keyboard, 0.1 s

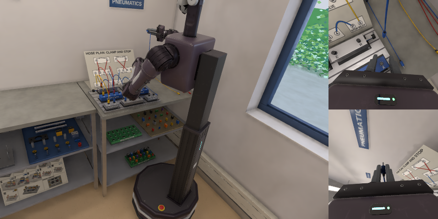R -75 309 1672, -94 0 35, 10 95 29, 13. L -53 659 1521, -1 82 57, 100 0 1, 34. Base. Camera 1612, 7 51 86, 99 -14 0

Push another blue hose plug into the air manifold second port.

R> x12 L> a1 f5 w11
